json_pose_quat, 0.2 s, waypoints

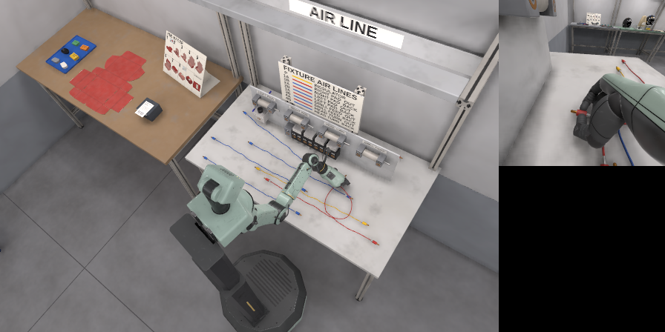R 717 -33 6, 49 -7 -87, -13 -99 0, 1, tips 22 41 129, 25 68 131, 8 53 78, -14 50 69. Base. Camera -129 -599 1925, 24 46 -86, 73 -67 -15
{"arm": {"position": [0.717, -0.033, 0.006], "rotation": [0.019, 0.964, -0.064, 0.258], "gripper": 0.001, "thumb": [0.022, 0.041, 0.129], "index": [0.025, 0.068, 0.131], "middle": [0.008, 0.053, 0.078], "ring": [-0.014, 0.050, 0.069]}, "base": [0.000, 0.000, 0.000]}

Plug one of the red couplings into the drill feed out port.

{"arm": {"position": [0.718, -0.034, 0.015], "rotation": [0.020, 0.964, -0.065, 0.258], "gripper": 0.000, "thumb": [0.022, 0.045, 0.127], "index": [0.025, 0.063, 0.129]}}
